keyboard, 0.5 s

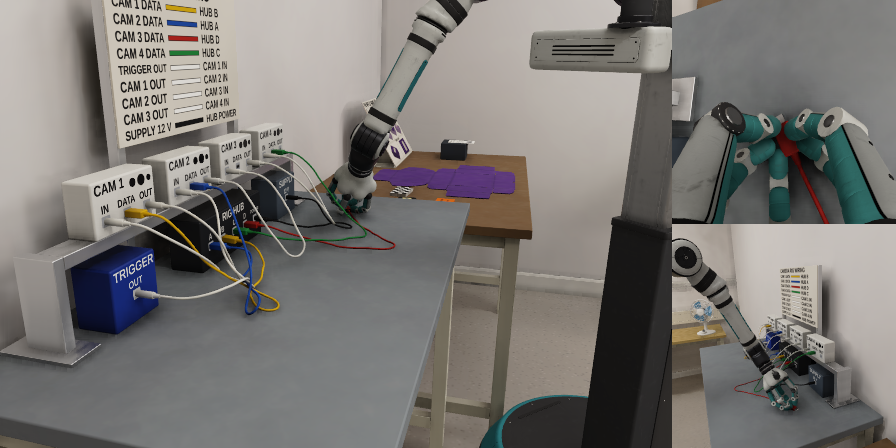R 28 383 1446, -19 76 62, 21 65 -73, 21, tips 0 -18 144, 14 -5 143, 15 11 144, -15 12 144, -15 -5 143. Base. Camera 401, 0 29 96, 100 0 0

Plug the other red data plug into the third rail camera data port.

> d1 r17 w1 x14
